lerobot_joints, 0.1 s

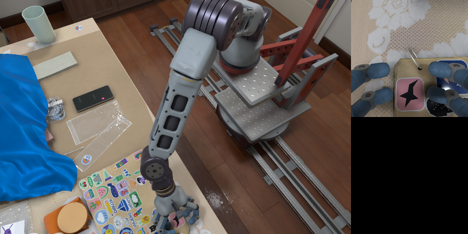R joints -29 52 89 60 36 -21, 853 445 19, 0 58 -82, 100 0 0, 46, tips 18 -31 131, 18 31 130, -18 31 131, -18 -30 130. Torso joints 344. Camera 931 542 850, -27 -46 -85, -87 50 0
{"j1.pos": -28.7, "j2.pos": 52.2, "j3.pos": 89.1, "j4.pos": 59.7, "j5.pos": 35.8, "j6.pos": -20.8, "grip.pos": 36, "thumb_x.pos": 18.4, "thumb_y.pos": -31.0, "thumb_z.pos": 130.9, "index_x.pos": 18.4, "index_y.pos": 30.8, "index_z.pos": 130.5, "middle_x.pos": -18.4, "middle_y.pos": 30.9, "middle_z.pos": 130.6, "ring_x.pos": -18.4, "ring_y.pos": -30.4, "ring_z.pos": 130.4, "t1.pos": 344.1}

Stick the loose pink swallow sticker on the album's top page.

{"j1.pos": -28.7, "j2.pos": 51.7, "j3.pos": 89.2, "j4.pos": 59.2, "j5.pos": 36.0, "j6.pos": -20.2, "grip.pos": 37, "thumb_x.pos": 18.4, "thumb_y.pos": -30.9, "thumb_z.pos": 131.0, "index_x.pos": 18.4, "index_y.pos": 31.3, "index_z.pos": 130.4, "middle_x.pos": -18.4, "middle_y.pos": 31.2, "middle_z.pos": 130.5, "ring_x.pos": -18.4, "ring_y.pos": -30.7, "ring_z.pos": 130.3, "t1.pos": 344.1}
